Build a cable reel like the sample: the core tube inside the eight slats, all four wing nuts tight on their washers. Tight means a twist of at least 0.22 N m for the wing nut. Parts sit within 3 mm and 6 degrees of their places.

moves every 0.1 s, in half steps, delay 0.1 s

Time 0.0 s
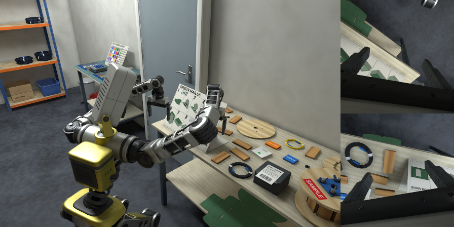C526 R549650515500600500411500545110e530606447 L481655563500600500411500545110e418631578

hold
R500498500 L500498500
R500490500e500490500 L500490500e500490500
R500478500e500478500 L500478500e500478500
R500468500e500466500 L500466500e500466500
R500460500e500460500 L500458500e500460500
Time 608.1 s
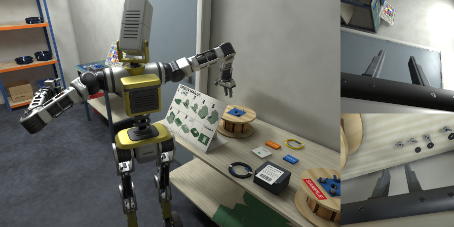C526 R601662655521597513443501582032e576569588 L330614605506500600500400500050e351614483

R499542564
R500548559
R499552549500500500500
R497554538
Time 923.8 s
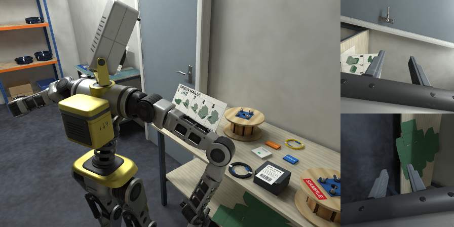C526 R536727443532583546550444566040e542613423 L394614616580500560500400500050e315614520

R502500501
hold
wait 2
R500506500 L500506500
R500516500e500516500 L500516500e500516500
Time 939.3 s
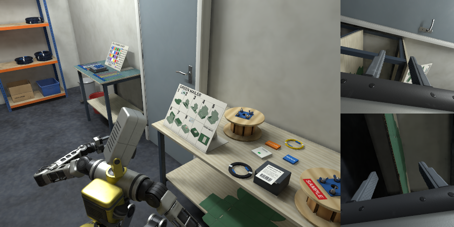C526 R555818484567508574506400506087e534745431 L394725616580500560500400500050e315725520

R491490437493492507500
R491490447494492506505
R493492462495494504500
R496494476496496502500
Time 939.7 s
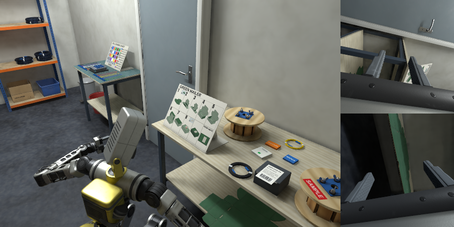C526 R553815472561516578510401513105e536737426 L394725616580500560500400500050e315725520

R498498489
hold
hold
hold
hold
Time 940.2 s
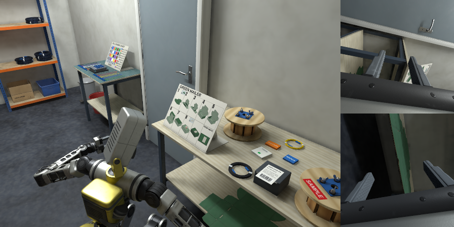C526 R553815470560517578510401514105e537735424 L394725616580500560500400500050e315725520

hold
R501500503
hold
hold
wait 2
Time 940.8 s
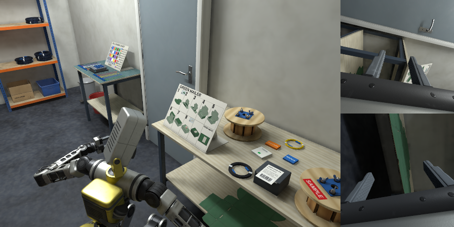C526 R553815470560517578510401514105e537735424 L394725616580500560500400500050e315725520

hold
hold
hold
hold
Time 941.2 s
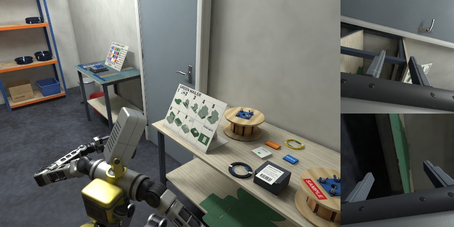C526 R553815470560517578510401514105e537736424 L394725616580500560500400500050e315725520

hold
hold
hold
hold
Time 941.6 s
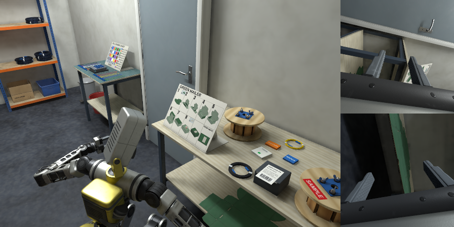C526 R553815470560517578510401514105e537736424 L394725616580500560500400500050e315725520

done
